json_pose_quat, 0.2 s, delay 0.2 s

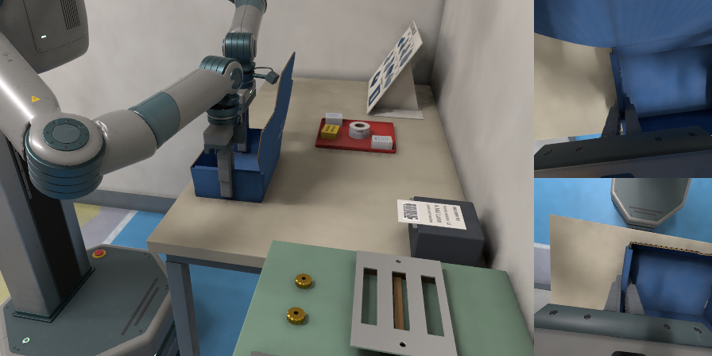R 541 -113 807, 0 0 -100, -1 100 0, 9. L 517 117 806, 0 0 -100, 1 -100 0, 9. Base. Camera 806 -909 1313, -19 85 -50, 98 21 -1
{"right": {"position": [0.541, -0.113, 0.807], "rotation": [0.000, -0.005, 1.000, -0.001], "gripper": 0.009}, "left": {"position": [0.517, 0.117, 0.806], "rotation": [0.000, -1.000, -0.006, 0.001], "gripper": 0.009}, "base": [0.000, 0.000, 0.000]}

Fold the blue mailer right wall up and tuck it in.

{"right": {"position": [0.541, -0.111, 0.804], "gripper": 0.024}, "left": {"position": [0.517, 0.114, 0.804], "rotation": [0.000, -1.000, -0.001, 0.002], "gripper": 0.024}}
